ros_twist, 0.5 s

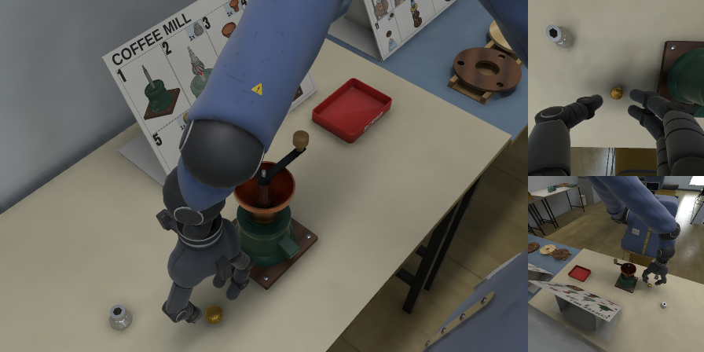R 460 191 68, 0 0 -100, 0 -100 0, 43, tips 0 -33 177, 15 32 178, -15 32 178. Camera 103 434 873, 45 -45 -77, -71 -70 0

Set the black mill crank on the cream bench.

twist: {linear: {x: -0.003, y: 0.000, z: 0.144}, angular: {x: 0.01, y: 0.00, z: 0.44}}
gripper: {position: 0.042}
thumb: {thumb_x: 0.000, thumb_y: 0.000, thumb_z: 0.000}
index: {index_x: 0.000, index_y: 0.000, index_z: 0.000}
middle: {middle_x: 0.000, middle_y: 0.000, middle_z: 0.000}
